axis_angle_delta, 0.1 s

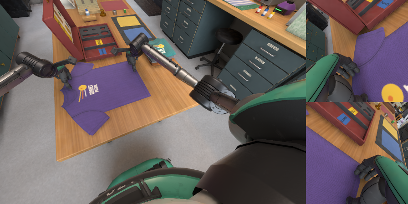R 666 -183 16, 0 -1 -100, 100 -3 0, 51, tips 14 13 124, 21 79 125, 4 78 125, -12 80 122, -28 82 109. L 665 150 16, 0 0 -100, -100 1 0, 50, tips 15 -15 124, 21 -79 125, 4 -79 125, -12 -80 122, -27 -82 109. Base. Head -25 50. Camera 127 -33 484, 47 -28 -84, -42 -90 6

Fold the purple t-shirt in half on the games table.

right position: -0.1 0.0 -0.3; rotation: 0.14 0.99 0.02 0.5; gripper: 4.8; thumb: 0.2 0.4 0.0; index: 0.0 0.0 0.1; middle: 0.0 0.0 0.1; ring: 0.0 -0.2 0.0; little: 0.0 -0.2 0.0
left position: 0.0 0.0 -0.3; rotation: 0.35 -0.94 0.00 0.7; gripper: 4.9; thumb: 0.1 -0.1 0.0; index: 0.0 0.1 0.0; middle: 0.0 0.0 0.0; ring: 0.0 0.2 0.0; little: 0.0 0.2 0.0
base: 0.0 0.0 0.0
